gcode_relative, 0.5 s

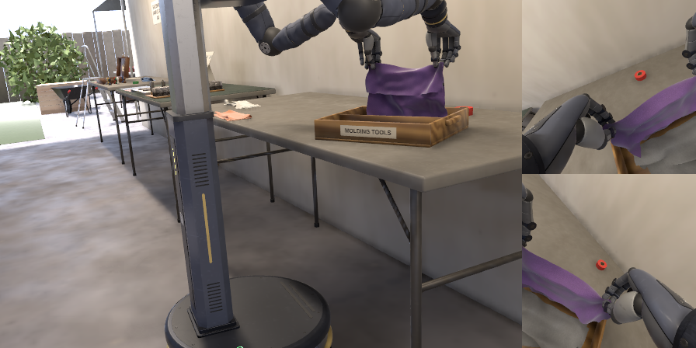R 581 -182 994, 5 11 -99, 85 51 10, 0, tips 15 43 122, 21 56 125, 4 55 124, -12 51 122, -27 54 109. L 478 -11 996, 13 0 -99, -85 -52 -11, 0, tips 16 -42 123, 20 -57 125, 4 -55 124, -12 -51 122, -28 -54 109. Base. Camera -362 -1419 1086, 29 92 -25, 94 -32 -8

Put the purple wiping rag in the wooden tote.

T1 G91 G1 X-26.0 Y-15.5 Z-26.6 A-0.3 B0.6 C0.0 S0.5
T2 G91 G1 X-25.7 Y-15.9 Z-26.7 A-0.5 B0.5 C0.0 S0.0
